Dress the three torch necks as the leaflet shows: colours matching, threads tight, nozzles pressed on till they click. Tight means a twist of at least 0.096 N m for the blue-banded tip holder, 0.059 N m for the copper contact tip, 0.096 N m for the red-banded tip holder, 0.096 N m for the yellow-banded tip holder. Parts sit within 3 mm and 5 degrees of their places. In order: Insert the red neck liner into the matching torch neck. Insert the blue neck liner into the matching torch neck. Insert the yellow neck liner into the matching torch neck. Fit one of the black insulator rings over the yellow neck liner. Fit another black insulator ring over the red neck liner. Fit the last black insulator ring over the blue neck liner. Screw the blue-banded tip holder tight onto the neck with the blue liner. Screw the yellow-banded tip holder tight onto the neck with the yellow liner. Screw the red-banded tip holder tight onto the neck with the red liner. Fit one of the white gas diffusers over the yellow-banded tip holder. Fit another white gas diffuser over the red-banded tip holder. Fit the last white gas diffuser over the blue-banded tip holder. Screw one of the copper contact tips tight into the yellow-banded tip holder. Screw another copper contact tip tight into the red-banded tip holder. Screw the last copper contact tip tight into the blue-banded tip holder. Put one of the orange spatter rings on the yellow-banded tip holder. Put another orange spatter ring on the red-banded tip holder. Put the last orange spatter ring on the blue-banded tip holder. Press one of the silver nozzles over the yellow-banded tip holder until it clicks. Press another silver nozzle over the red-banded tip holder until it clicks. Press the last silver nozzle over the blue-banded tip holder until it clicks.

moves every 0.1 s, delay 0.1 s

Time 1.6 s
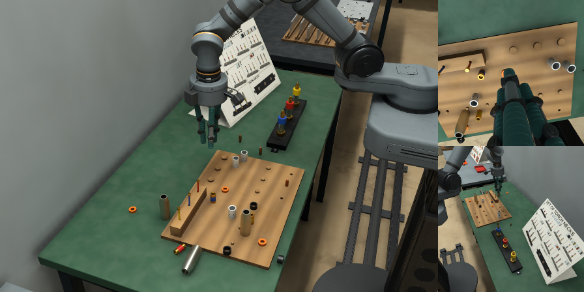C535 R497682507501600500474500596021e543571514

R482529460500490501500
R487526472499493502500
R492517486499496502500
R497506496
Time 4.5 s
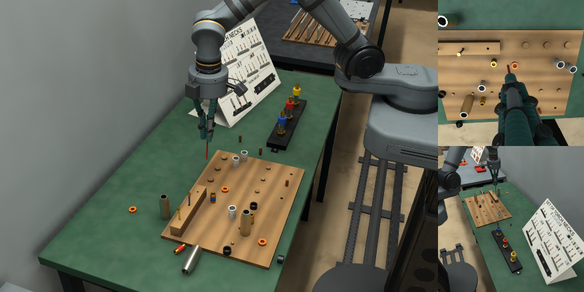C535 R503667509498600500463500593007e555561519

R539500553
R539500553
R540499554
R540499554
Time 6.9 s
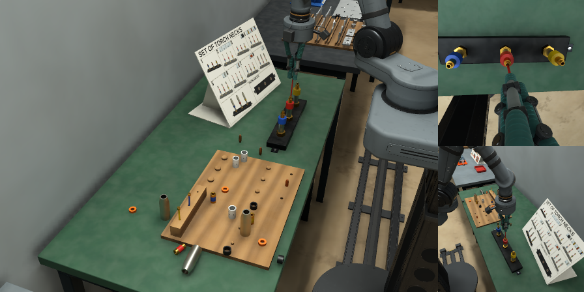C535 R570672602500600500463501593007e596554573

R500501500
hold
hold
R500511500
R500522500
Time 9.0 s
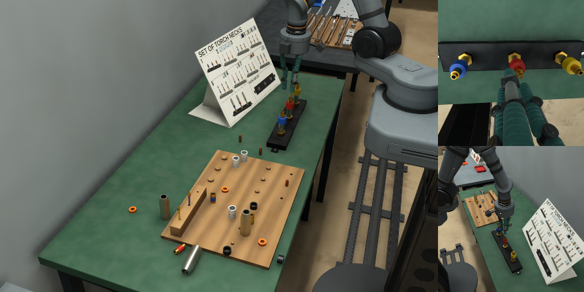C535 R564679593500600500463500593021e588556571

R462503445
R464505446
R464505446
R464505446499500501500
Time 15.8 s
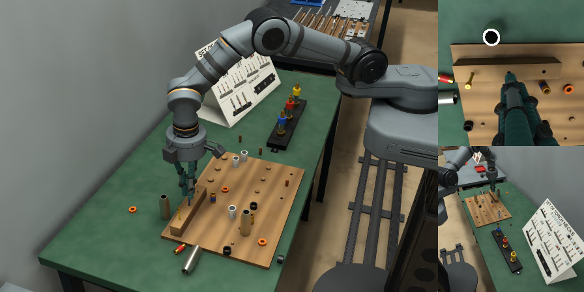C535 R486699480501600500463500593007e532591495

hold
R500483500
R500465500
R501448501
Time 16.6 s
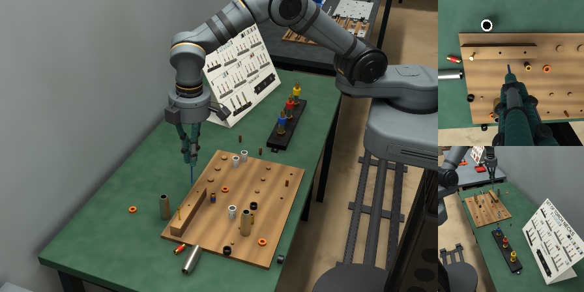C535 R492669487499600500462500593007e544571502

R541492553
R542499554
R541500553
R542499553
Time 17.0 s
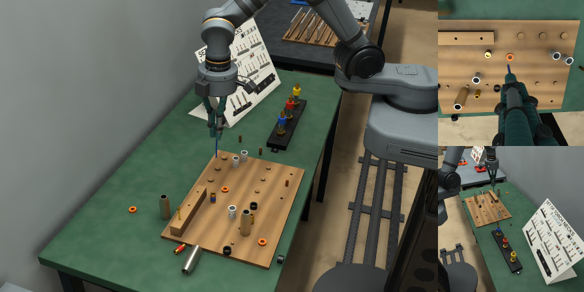C535 R509667510499600500462500593007e557559518

R542499554
R542499554
R541499554
R541499553
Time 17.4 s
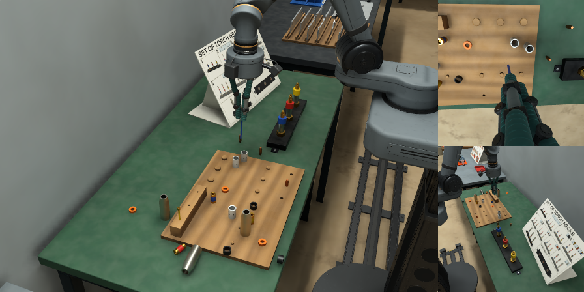C535 R527666534500600499463500593007e571553532

R541500554
R541500554
R541499554
R541499553
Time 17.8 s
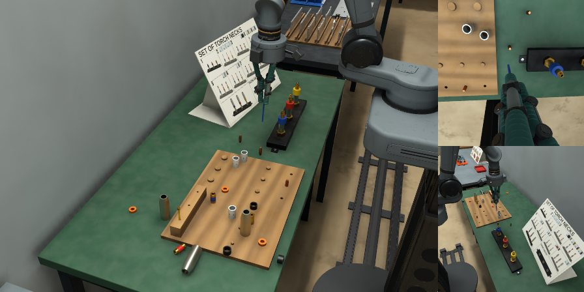C535 R545666557500600499463501593007e585550545

R539501550
R532506541
R522509529
R511506514
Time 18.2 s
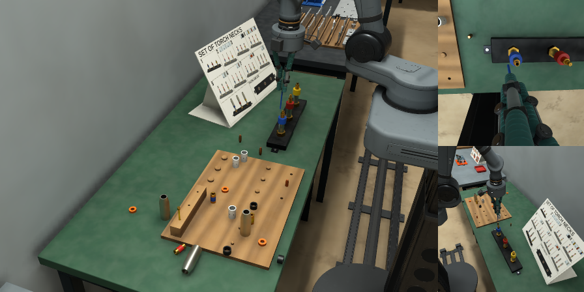C535 R559668575500600499463501593007e592550555

R502502504
hold
hold
R500505501
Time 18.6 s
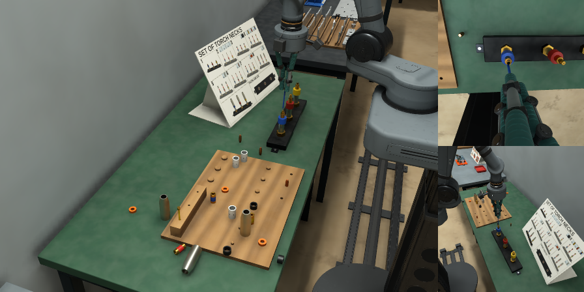C535 R560669576501600500463501593007e592550556

R501509501
R500509501
R500507500
hold
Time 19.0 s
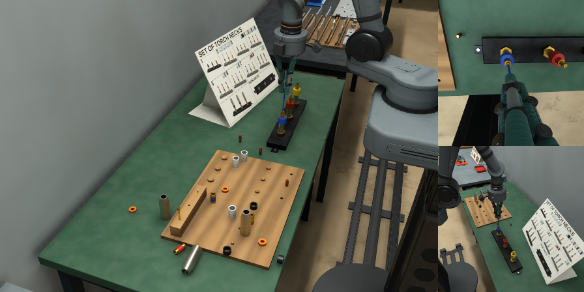C535 R560673577501600499463501593007e589551558

hold
R500500500
hold
R500502500
R500511500
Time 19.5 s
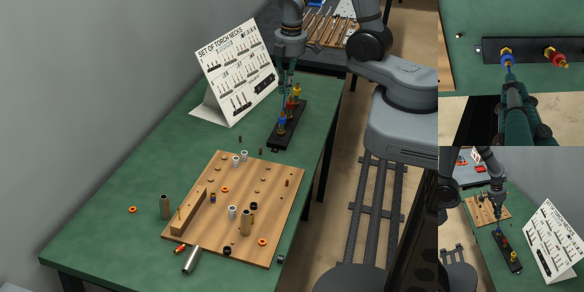C535 R560673577500600500463501593007e589551558

R500521500
R499526500
R500527500
R500524500
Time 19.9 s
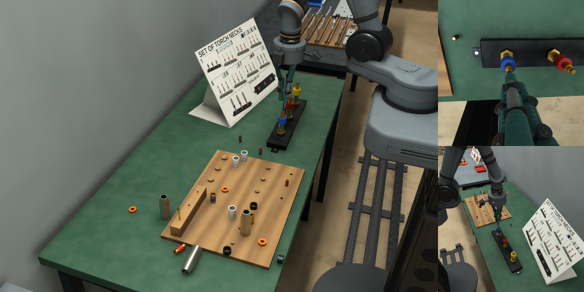C535 R560682577501600499463501593007e580556564

R500520500
R500511499
R500503500500500500510
R500501500500500500509
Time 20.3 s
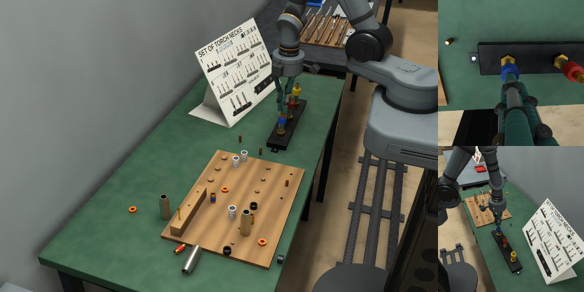C535 R560689577501600500463501593007e576559567

hold
hold
hold
hold
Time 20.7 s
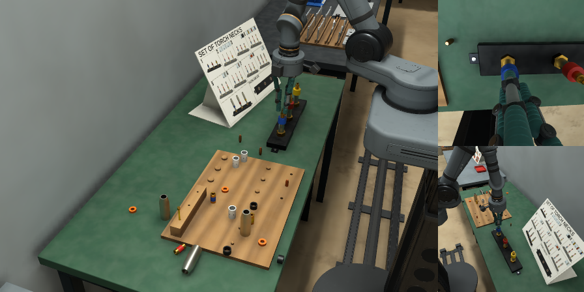C535 R560689577501600500463501593016e576559567

R500483499500500500505
R497469495
R484473477
R469487458
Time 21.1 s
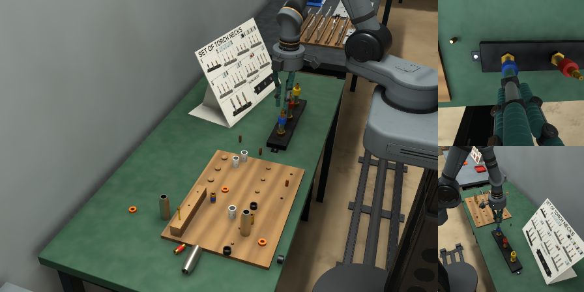C535 R559681575500600500463500593021e581554559

R460498448
R459504446
R462505446
R462505447
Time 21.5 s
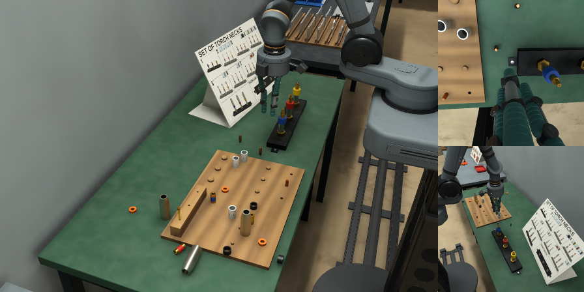C535 R542680552501600500463500593021e569555543

R461505447
R461505446
R462505446
R462505447
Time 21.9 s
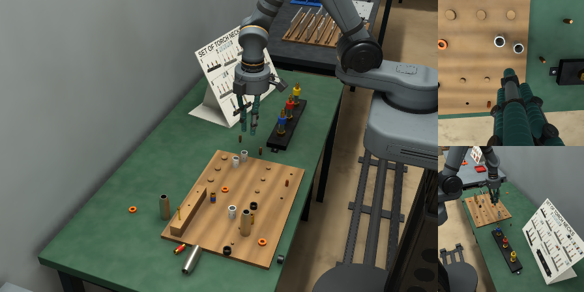C535 R526683529502600501463500593021e556560527

R461505447
R461505448
R461505447
R462505448
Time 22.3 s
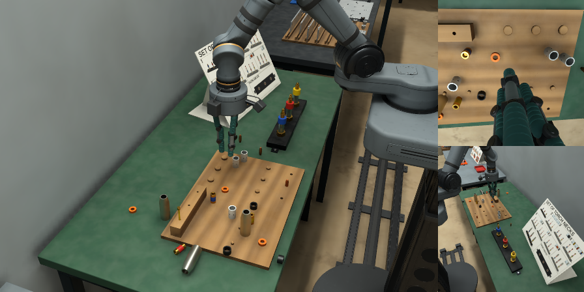C535 R509685505502600501463500593021e545569510

R461505447
R460506447
R461507448
R463507450
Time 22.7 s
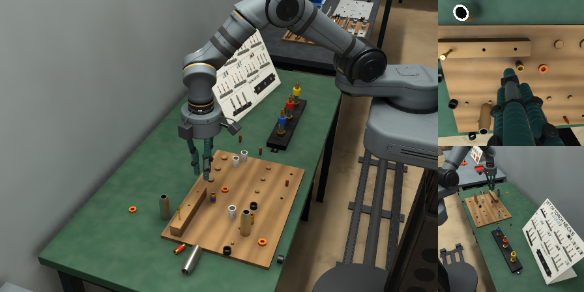C535 R492687482502600501463500593021e536583494

R470510461
R478512473
R488508488
R495502497
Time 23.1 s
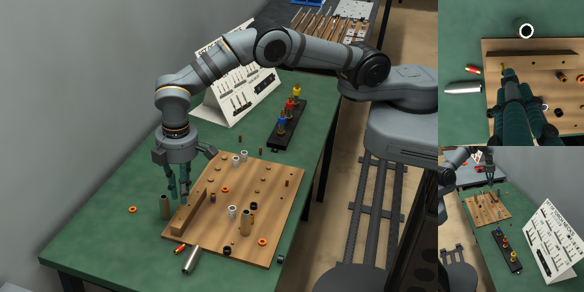C535 R481692466502600501463500593021e531597485

hold
hold
hold
hold
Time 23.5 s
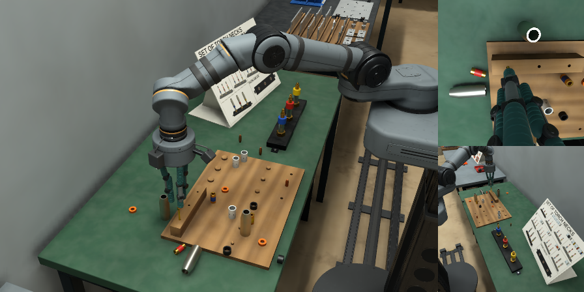C535 R480692466501600500463500593021e531597485

hold
R499500500
hold
hold
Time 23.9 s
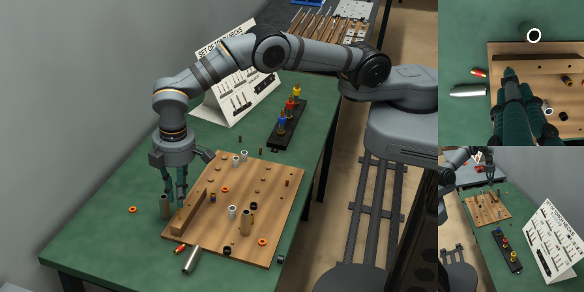C535 R480692466501600500463500593021e531597485

hold
R500508500
R500515500
R500516500
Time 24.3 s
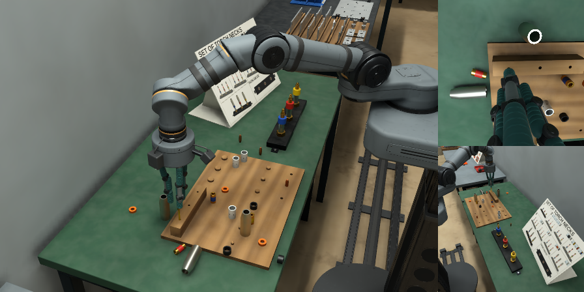C535 R480694466501600500463500593021e531599485

R500512500
R501507500
R500502500500500500479
hold
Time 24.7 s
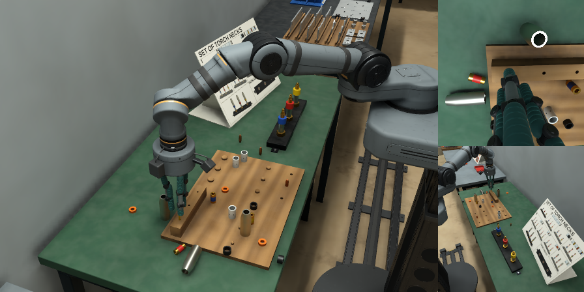C535 R480699466501600500463500593021e530601485

hold
hold
hold
hold
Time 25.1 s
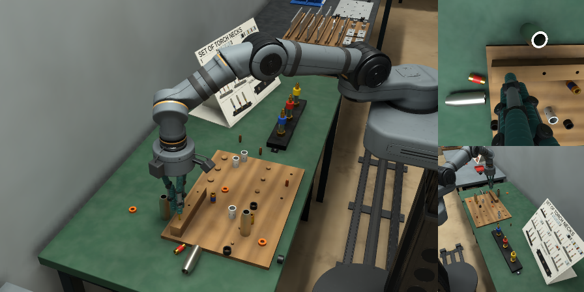C535 R480699466501600500463500593008e530601485

hold
hold
R500484500
R500466501
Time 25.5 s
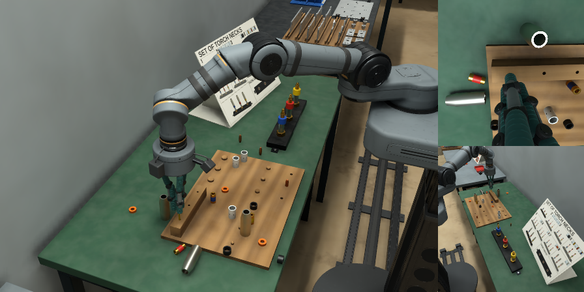C535 R480698466501600500463500593007e530600485

R501450501
R503442503500500500500
R511447517
R522460534
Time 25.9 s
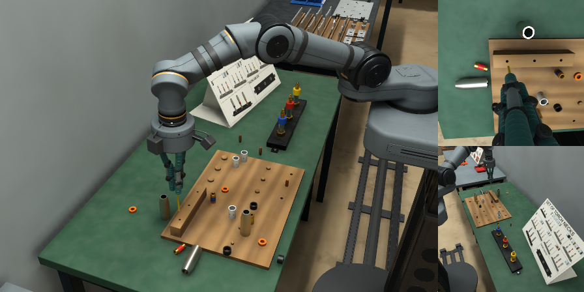C535 R480676467499600500462500593007e536585489

R530477548
R534492554
R535499556
R535500556
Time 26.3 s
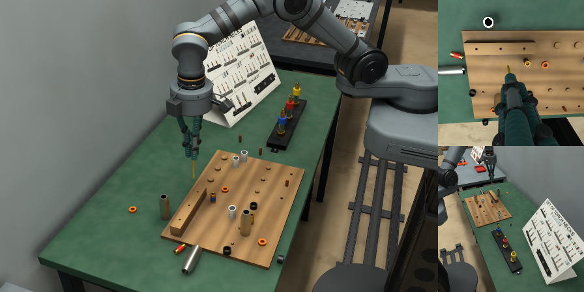C535 R493667488499600500463500593007e547567505

R535499555
R535499556
R535500556
R535500556
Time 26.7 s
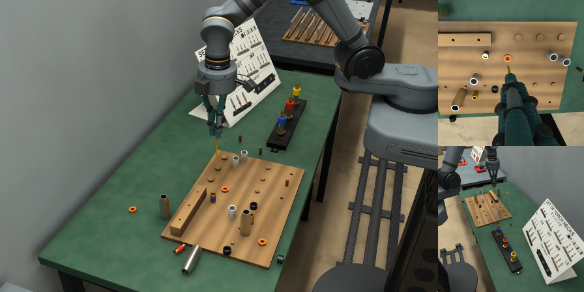C535 R508667513499600499463500593007e558558521

R535499556
R535499556
R534500556
R534500555
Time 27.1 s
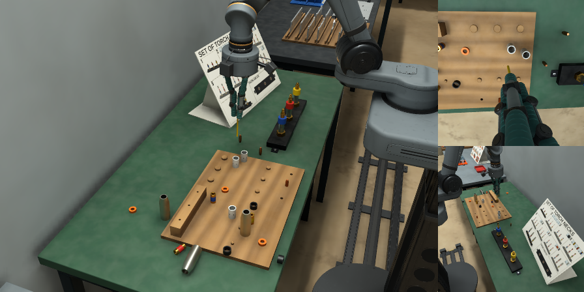C535 R524667537500600499462501593007e569553535

R534500556
R535499556
R534499556
R534499555
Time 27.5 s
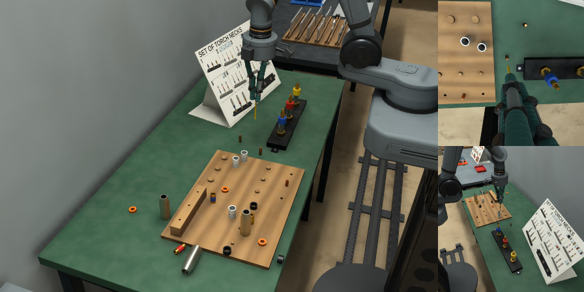C535 R539667562500600499462501593007e580552549

R534499555
R534500555
R534500556
R534499556
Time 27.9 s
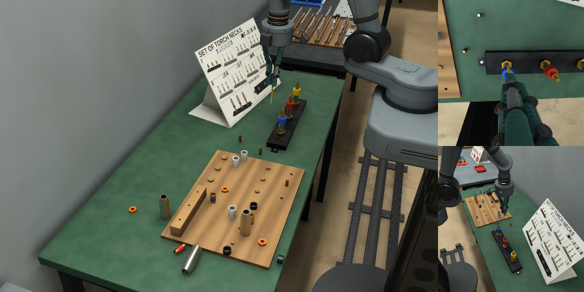C535 R554666586500600499462501593007e589552563

R534499555
R534499555
R534500555
R533502553
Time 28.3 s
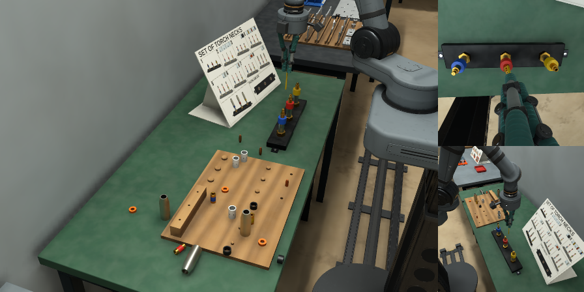C535 R569666611500600498462501593007e598555577

R527506543
R518509530
R508506515
R502502504
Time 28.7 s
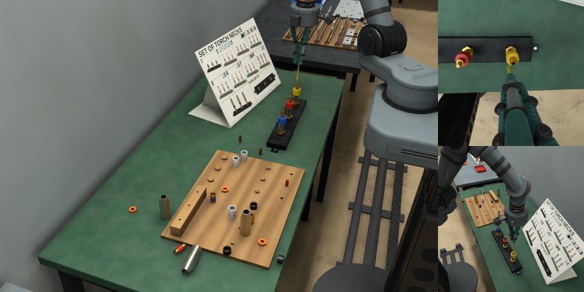C535 R579669628500600498463502593007e602559587

R500500499501500499500
hold
hold
R499505501
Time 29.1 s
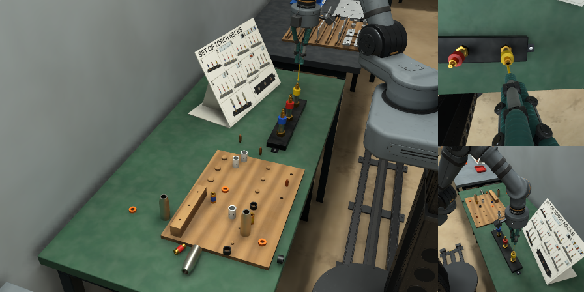C535 R579669628501600499463501593007e601559587

R499509501
R499509501
R500507501
hold
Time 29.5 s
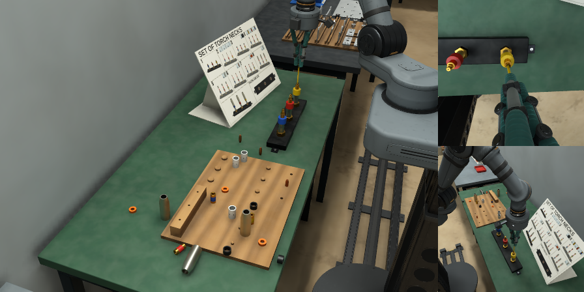C535 R579672628501600499463501593007e600561589

R500501500
hold
hold
R500511500
R500522500
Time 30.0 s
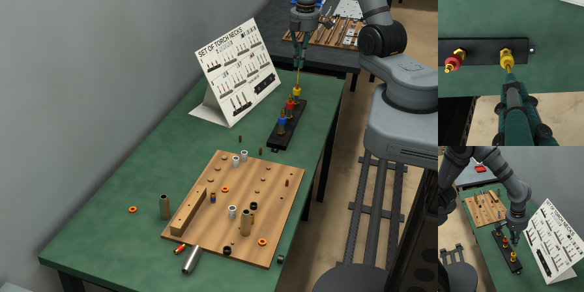C535 R579673628501600499463501593007e600562590

R499528500
R499527500
R499525500
R499521501
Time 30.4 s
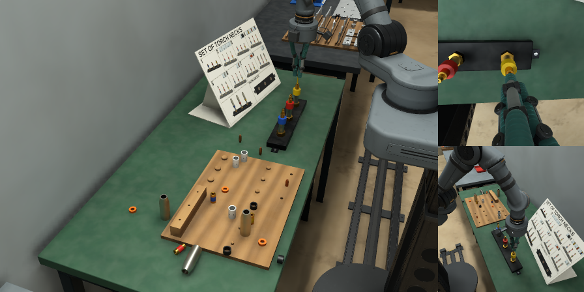C535 R579685628501600499463501593007e597567595

R499512502
R499504501500500501510
R498500501500500500509
hold
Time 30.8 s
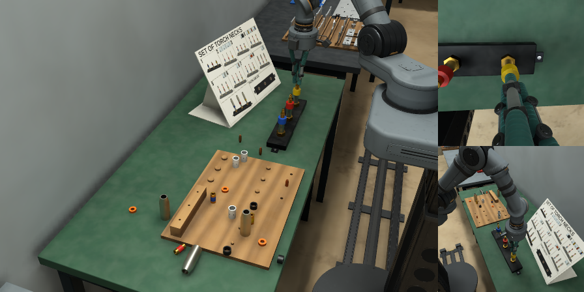C535 R579689628500600499463501593008e596569597

hold
hold
hold
hold
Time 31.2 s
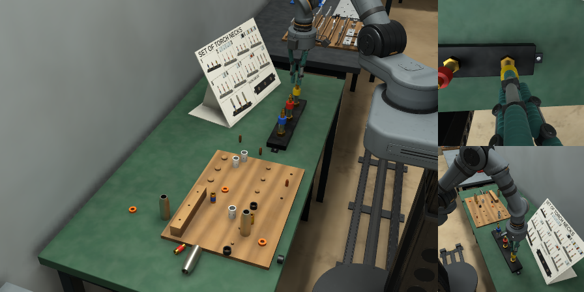C535 R579689628501600499463501593016e596569597

R500484500500500500519
R499468497
R494468479
R486477458500500500500
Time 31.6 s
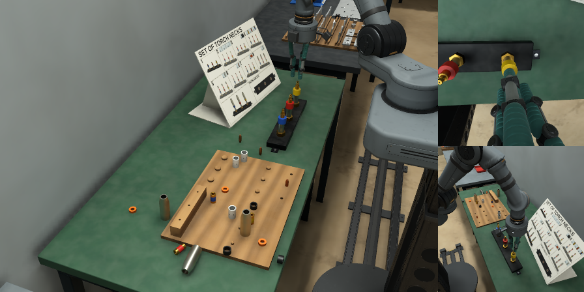C535 R578679625500600499463501593028e598562590

R480491445
R478503440
R479509439
R480509439499500500500
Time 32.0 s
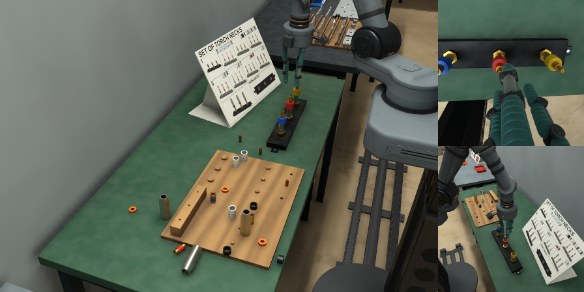C535 R569679599501600500463500593035e591556574

R480508439
R479508440
R482507448
R486506457
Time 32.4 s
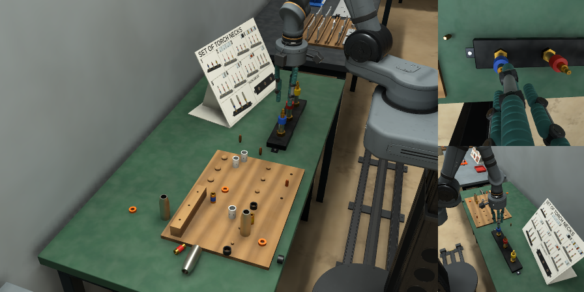C535 R560682574501600500463500593035e581554560

R487505461e486501481
R484506455e486503479
R481508445e483505472
R479509439e482507466
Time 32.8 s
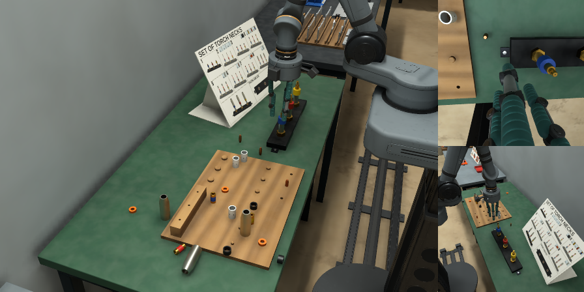C535 R553685554501600501463500593035e573556549

R479509437e483509463
R479508437e487511463
R480508438e488512463
R479508438e486512461
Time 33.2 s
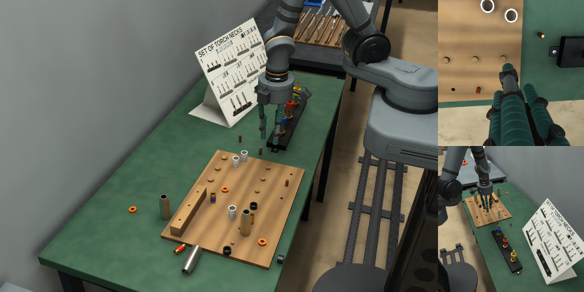C535 R544689527501600502463499593035e566560531

R479509438
R478510437
R479511439
R482517448
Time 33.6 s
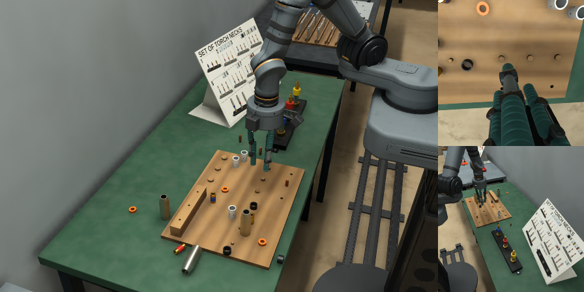C535 R535693500501600501463499593035e558566512

R486525458
R490530474
R495530490
R498520499
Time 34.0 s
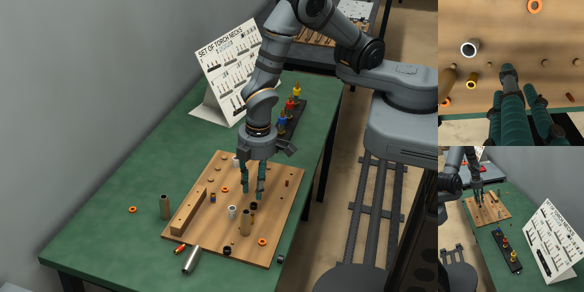C535 R531706487502600501463499593035e550577500

R500507501
hold
hold
R500508500
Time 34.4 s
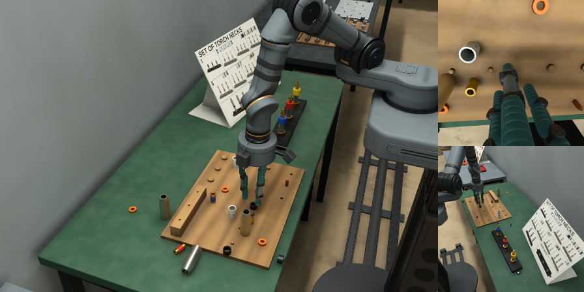C535 R531707487501600500463500593035e549579499

R500516500
R500517499
R499513499
R500507500
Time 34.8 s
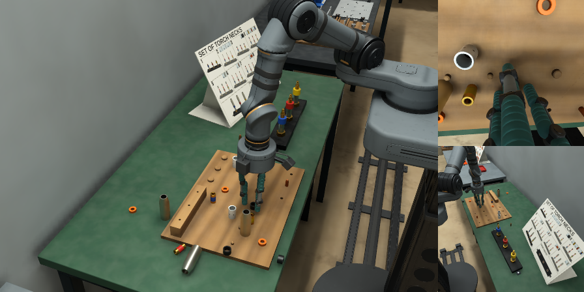C535 R531714487501600501463500593035e546584497

R500502501500500501465
hold
hold
hold
